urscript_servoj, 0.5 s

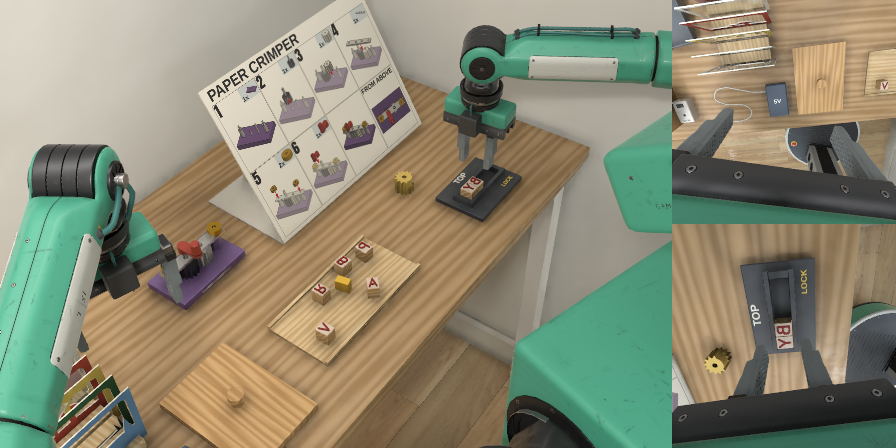R joints 86 44 -89 88 87 -88 112, 656 -274 96, 0 0 -100, -93 -37 0, 36. L joints 113 67 -93 106 -77 105 -140, 519 398 296, 0 0 -100, 0 -100 0, 110. Torso joints 581. Camera -141 503 1013, 62 -37 -70, -57 -82 -6
servoj([1.5054, 0.7731, -1.5607, 1.5330, 1.5248, -1.5281, 1.9474]) # right
rq_move(171) # right
servoj([1.9647, 1.1772, -1.6182, 1.8475, -1.3356, 1.8306, -2.4439]) # left
rq_move(0) # left
set_torso([0.581])

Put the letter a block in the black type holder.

servoj([1.5180, 0.7204, -1.5459, 1.5853, 1.5299, -1.5579, 1.7025]) # right
